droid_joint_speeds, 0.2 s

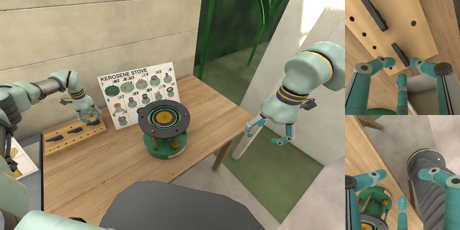R joints 108 48 -101 115 -111 105 44, 441 -223 260, 0 0 -100, -98 19 0, 65, tips 0 -41 143, 35 20 142, -35 20 143. L joints 84 59 -102 58 -109 88 18, 523 550 84, -1 0 -100, 71 71 -1, 32, tips 0 24 147, 21 -12 146, -20 -12 146. Torso joints 403. Base. Camera 106 18 639, 68 14 -72, 20 -98 0

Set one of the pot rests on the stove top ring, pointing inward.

[0.00, 0.00, 0.00, 0.00, 0.00, 0.00, 0.00, 0.54, 0.000, 0.000, 0.000, 0.000, 0.000, 0.000, 0.000, 0.000, 0.000, -0.02, 0.00, 0.01, -0.02, 0.02, -0.02, -0.01, 0.78, 0.000, 0.000, 0.000, 0.000, 0.000, 0.000, 0.000, 0.000, 0.000, 0.000, 0.000, 0.000, 0.00]
